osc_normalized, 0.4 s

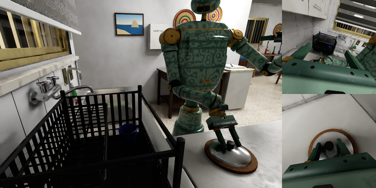R 559 -165 53, 78 -5 -62, -6 -100 -1, 52. L 432 99 463, 14 -99 -7, -99 -14 1, 110. Camera 944 -621 442, -92 20 -33, 21 98 -1

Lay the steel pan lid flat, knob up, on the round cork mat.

[-0.172, 0.011, 0.270, 0.000, 0.000, 0.000, -0.51, 0.000, 0.000, 0.000, 0.000, 0.000, 0.000, -1.00]
